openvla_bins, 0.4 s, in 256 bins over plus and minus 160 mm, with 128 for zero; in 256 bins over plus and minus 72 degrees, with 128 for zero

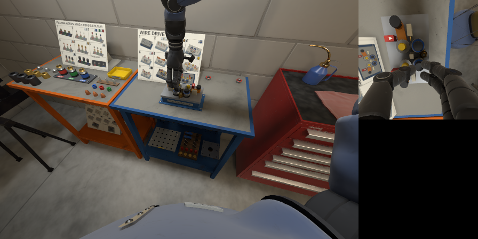R -15 -189 680, 0 63 77, -37 72 -59, 10, tips 0 -17 177, 15 15 178, -15 16 178. Base. Camera 535, 0 -63 -77

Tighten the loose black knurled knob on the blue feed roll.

126 128 128 128 80 69 17 128 128 128 128 128 128 128 128 128 128 128 128
